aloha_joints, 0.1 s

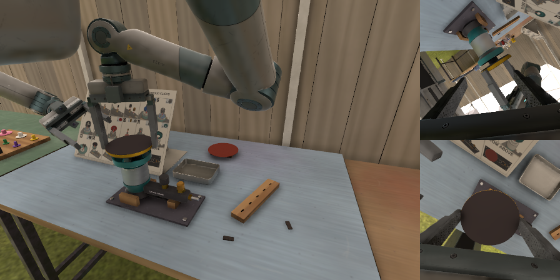R joints 49 10 -86 129 -125 111 88, 306 32 179, 0 0 -100, 39 -92 0, 123. L joints 32 67 -83 109 156 -49 -152, 314 179 190, -17 -97 -19, 88 -24 42, 103. Torso joints 938. Base. Camera -105 -379 431, 83 36 -42, 39 -92 -2
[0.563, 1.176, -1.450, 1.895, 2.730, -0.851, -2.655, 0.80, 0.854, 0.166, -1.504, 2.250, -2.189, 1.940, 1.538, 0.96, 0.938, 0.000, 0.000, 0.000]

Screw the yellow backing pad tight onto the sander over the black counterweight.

[0.564, 1.175, -1.450, 1.895, 2.730, -0.851, -2.655, 0.80, 0.782, 0.161, -1.438, 2.247, -2.233, 2.006, 1.822, 0.92, 0.938, 0.000, 0.000, 0.000]
